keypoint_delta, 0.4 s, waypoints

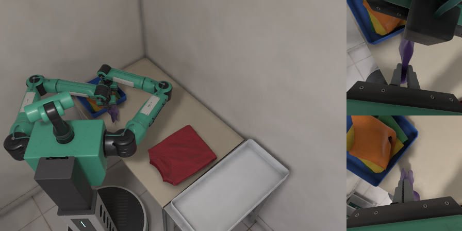R -403 1374 1231, 0 100 0, 100 0 1, 3. L -398 1370 1134, 0 96 29, 100 -2 8, 14. Base. Camera 1543, 0 79 61, 100 0 0

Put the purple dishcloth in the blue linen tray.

R504499507504499504495499497 L479499509505501493518500504 B500500500
